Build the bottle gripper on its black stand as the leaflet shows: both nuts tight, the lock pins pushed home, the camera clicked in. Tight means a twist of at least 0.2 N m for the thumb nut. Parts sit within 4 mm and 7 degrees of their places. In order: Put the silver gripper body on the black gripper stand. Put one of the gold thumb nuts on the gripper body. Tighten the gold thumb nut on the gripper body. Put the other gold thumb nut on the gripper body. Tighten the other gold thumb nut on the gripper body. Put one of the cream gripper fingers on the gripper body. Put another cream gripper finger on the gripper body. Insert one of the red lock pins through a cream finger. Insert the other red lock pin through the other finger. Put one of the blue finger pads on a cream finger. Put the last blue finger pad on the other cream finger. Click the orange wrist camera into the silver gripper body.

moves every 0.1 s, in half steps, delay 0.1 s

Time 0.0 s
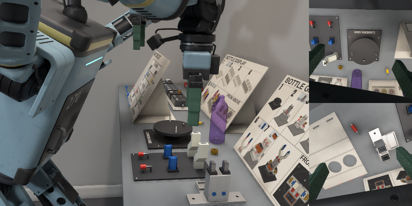C516 R519545391500600500508500600110e456475349 L487521489500600500508500600110e500487562

hold
B500501500
B499504500
B498508500
B497512500
B496516500
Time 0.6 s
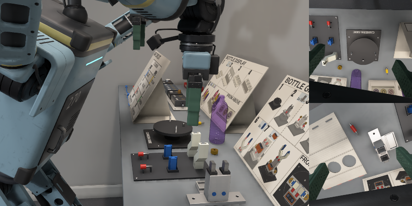C516 R519545393500600500508500600110e456475352 L487521491500600501508499600110e500487565

B494520500
B494524500
B493527500
B492529500
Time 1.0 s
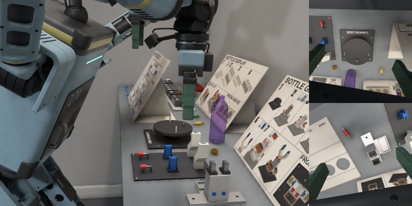C516 R517545402500600500508500600110e454475362 L485521500500600501508499600110e498487576

B492531500
B492534500
B491536500
B490537500
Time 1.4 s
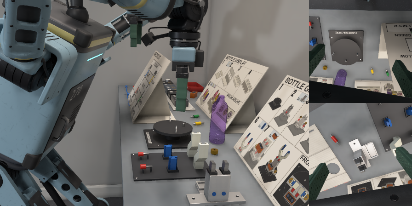C516 R515545414500600500508500600110e452475373 L483521512500600501508499600110e496487586

B490538500
B490538500
B490538500
B490538500
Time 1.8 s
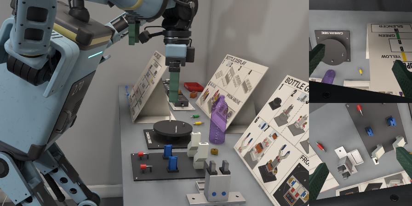C516 R512545433500600500508500600110e449475394 L480521531500600500508500600110e493487607

B490537500
B491535500
B491534500
B492532500
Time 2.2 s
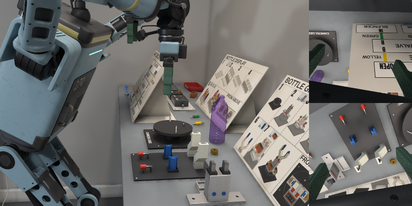C516 R509545450500600500508500600110e446475410 L477521548500600500508500600110e490487623

B492530500
B493527500
B494524500
B495521500
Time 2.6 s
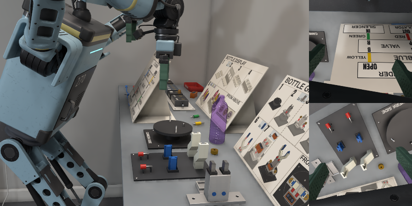C516 R507545463500600500508500600110e444475422 L475521561500600500508500600110e488487635

B496517501
B496513501
B497509500
hold
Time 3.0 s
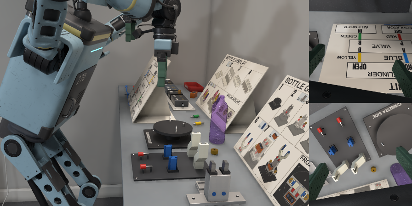C516 R506545470500600500508500600110e443475428 L474522568500600500508500600110e487487641

hold
hold
hold
R499498497500502500500
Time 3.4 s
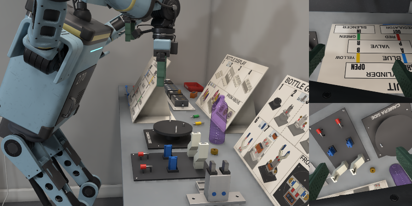C516 R506545470500600500508500600110e443475428 L474522568500600500508500600110e487487641

R501496492499504497500
R502492482499506497500
R502490471499510497500
R503488463499514496500e478498490
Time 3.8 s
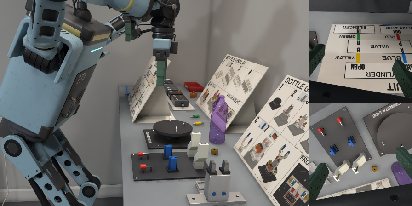C516 R506544467501600500512500599110e441475427 L474521568500600500508500600110e487487641

R503486456498516493500e472496490
R501482449498518493500e468498489
R497482444498520493500e466502483
R495482437500524494500e460504481
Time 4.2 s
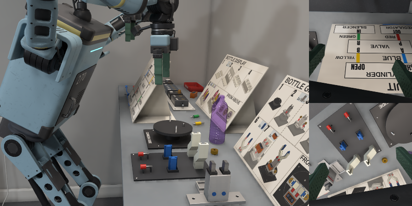C516 R506541457505600498524500597110e434475424 L474522568500600500508500600110e487487642

R493482430500526494500e458506481
R489482424501528492500e454510479
R484482420501530492500e451512478
R480486419503532492500e449518477
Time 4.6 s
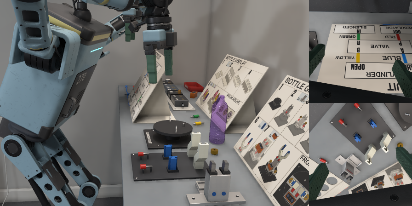C516 R504537441511599498543498590110e424477419 L474522568500600500508500600110e487487642

R477490415503532492500e449522475
R475496417505532493500e449526475
R470502417506534494500e449530475
R467510420508534494500e452538474
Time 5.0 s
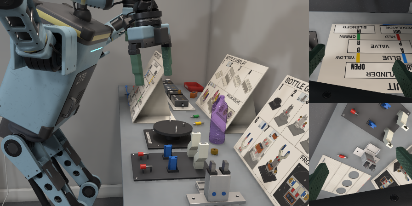C516 R499535423516599498563492577110e412483414 L474521568500600500508500600110e487487642

R466514424510532495500e454542475
R468524429510532495500e459546477
R469532434511532498500e466550477
R472538443513530498500e471554479
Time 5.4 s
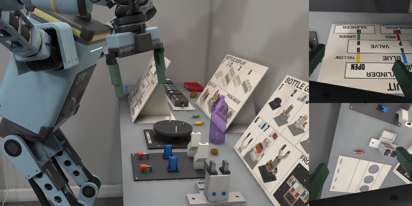C516 R492539407520598502580483558110e403494408 L474522568500600500508500600110e487487642

R475544451515528501500e478556479
R480552461515524501500e486560480
R486554467514522503500e492560482
R493558478516520504500e500562483
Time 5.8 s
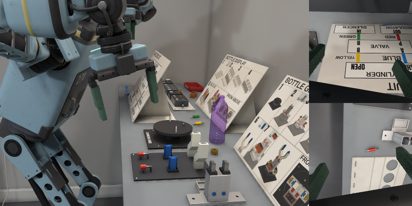C516 R487549397521597509589477539110e399507404 L474522568500600500508500600110e487487642

R501556485513518505500e507558486
R506558494513516507500e515556488
R513558500513514507500e521554488
R519552507510512508500e527550490
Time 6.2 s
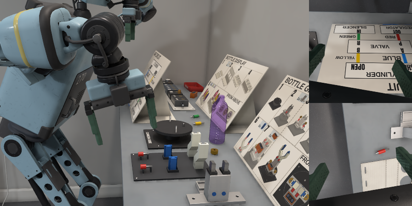C516 R487562395519597517594478524110e402519401 L474522568500600500508500600110e487487641

R525546513508508507500e534542493
R527548518506506508500e537540496
R530536517504506508500e539532497
R531530520501504509500e543524498
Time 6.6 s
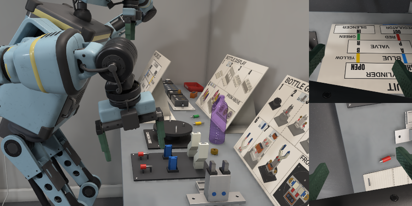C516 R492572398515597521597482517110e410527400 L474522568500600500508500600110e487487641

R535524521499502508500e545522499
R535520521497502508500e544516501
R535516521495502507500e545506504 Le500504500
R534506517494502506500e543498505
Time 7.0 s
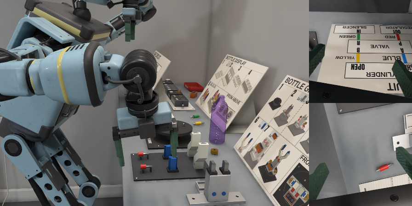C516 R500577402509597521598488515110e419531401 L474522568500600500508500600110e487486642

R534502517492502506500e545496505
R531498513492500506500e540492506
R526498509492500506500e536492506
R524492509490502505500e534488506
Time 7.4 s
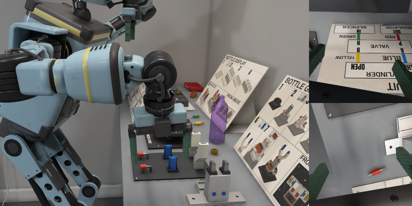C516 R507577405504599515599493515110e428529402 L474522568500600500508500600110e487486642

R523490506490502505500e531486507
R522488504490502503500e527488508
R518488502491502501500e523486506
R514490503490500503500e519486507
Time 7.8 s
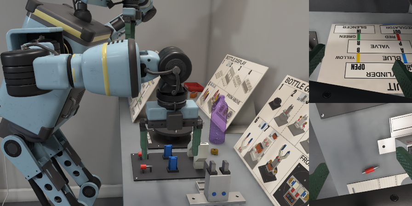C516 R512575406502600508599497514110e434526403 L474521568500600500508500600110e487486642

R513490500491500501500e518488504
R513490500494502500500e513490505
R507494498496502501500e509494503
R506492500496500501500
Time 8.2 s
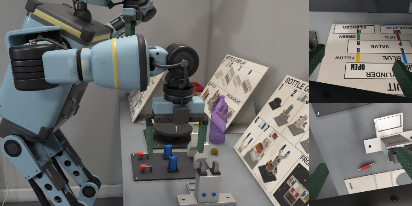C516 R514573406501600502599499513110e437524404 L474521568500600500508500600110e487486642

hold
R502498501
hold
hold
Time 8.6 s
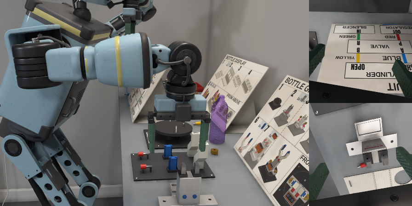C516 R515572406500600500599500513110e438524405 L474522568500600500508500600110e487486642

hold
R520492499500500500472
R540482500
R563470501
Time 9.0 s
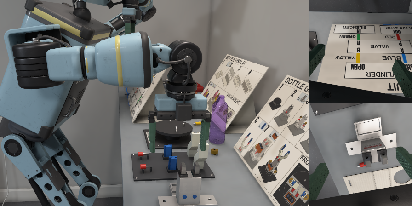C516 R517571406500600501599500513102e442523406 L474521568500600500508500600110e487486642

R577464500
R582474497e584478549
R577494493
R557510490
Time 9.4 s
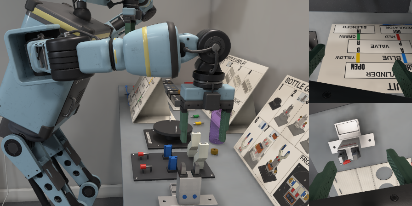C516 R534565405500600501599500513082e460519416 L474522568500600500508500600110e487486642

R532524492
R513534494498502499500
R503534497
R498522499
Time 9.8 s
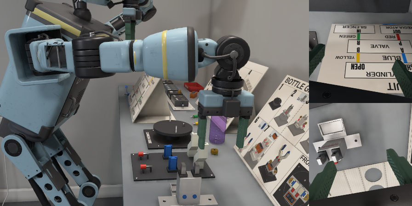C516 R540570404500600501599500513082e465521420 L474521568500600500508500600110e487486642

hold
R500500500
hold
R498500499
R482500496
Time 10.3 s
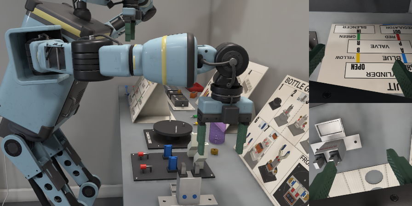C516 R540572404500600500599500512082e464522419 L474521568500600500508500600110e487486642

R463500491
R443498486500502500500
R431498484
R441500487502502501500
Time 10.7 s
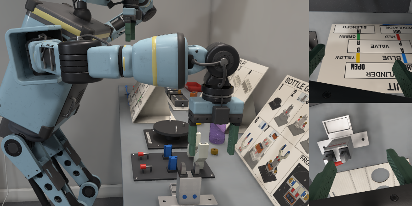C516 R531572402500600500599500512082e452523411 L474522568500600500508500600110e487486642

R456502493
R477502498
hold
R500500500
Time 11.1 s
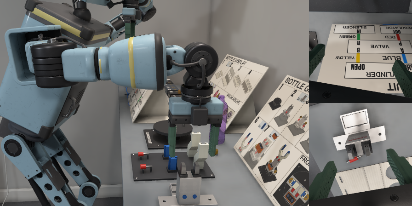C516 R523572401500600500599500511082e446524408 L474521568500600500508500600110e487486642

hold
R500504500
R497520501e496500499
R497538503e492504497
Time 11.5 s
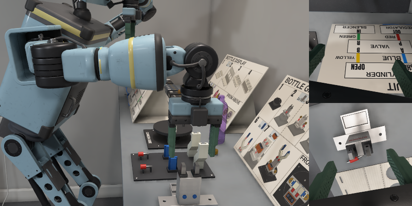C516 R523573401500600501599500511082e446524408 L474521568500600500508500600110e487486642

R497548501
R498552499
R498550499
R498548499
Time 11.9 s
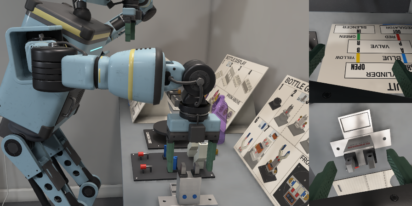C516 R522585401500600501599500511082e445527407 L474521568500600500508500600110e487486642

R501542498
R503536499
R500522500
hold
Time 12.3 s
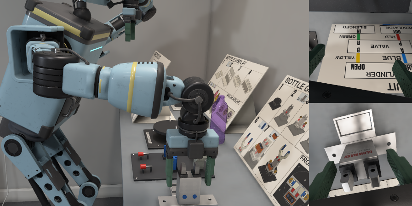C516 R522592401500600501599500511082e446530408 L474522568500600500508500600110e487486642

hold
hold
R500500500500502500460
R500500500500502500460
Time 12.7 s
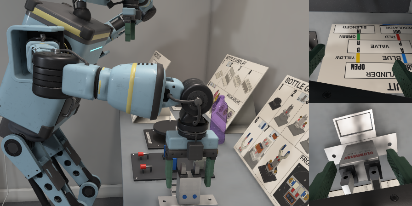C516 R522592401500600501599500511081e446530407 L474521568500600500508500600110e487486642

R500500500500500500460
R500500500500500500460
R500500500500500500490
R500500500500500500490
R500500500500500500490
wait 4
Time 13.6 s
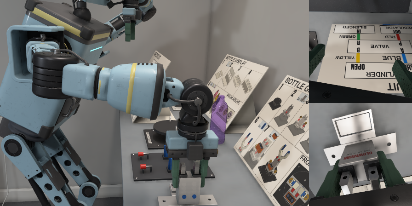C516 R522592401500600501599500510052e446530407 L474521568500600500508500600110e487486642

R500480500
R497458503500498500500
R488436517499488497500
R473428535498476499500
